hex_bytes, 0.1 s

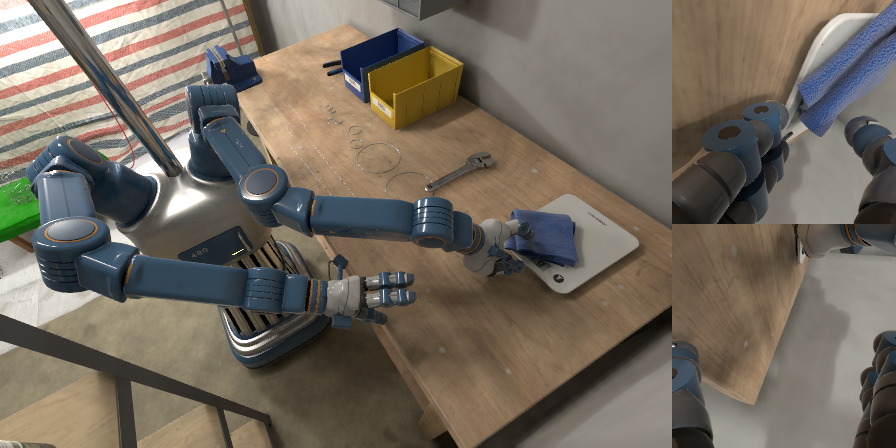R 15 555 226, 95 32 -4, 32 -95 -1, 115, tips 0 -71 116, 15 71 117, -15 70 117. L 266 599 328, 77 64 0, 50 -60 63, 38, tips 0 54 116, 15 -6 119, -15 -7 119. Camera 642, -12 80 59, 99 14 0

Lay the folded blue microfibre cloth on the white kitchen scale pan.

8008008008008008000008008008008008008008008008007FF80381283380980EAAD800800800800800800800800800
